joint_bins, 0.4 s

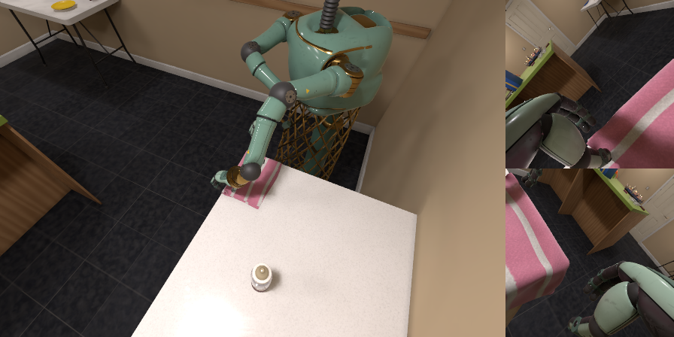R joints 87 -21 69 95 63 95 -32, 299 93 23, -3 11 -99, 89 -45 -7, 36, tips 12 15 104, 18 64 105, 3 63 105. L joints 103 7 -34 65 -91 58 63, 492 267 23, 0 0 -100, -74 67 0, 36, tips 13 -15 104, 18 -64 105, 3 -64 105. Torso joints 769. Camera 539 676 714, -19 -54 -82, -94 33 0

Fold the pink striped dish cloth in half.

143 133 152 139 140 145 120 128 128 126 128 128 130 128 128 131 128 154 120 119 149 121 135 136 129 128 131 128 128 126 128 128 125 128 127
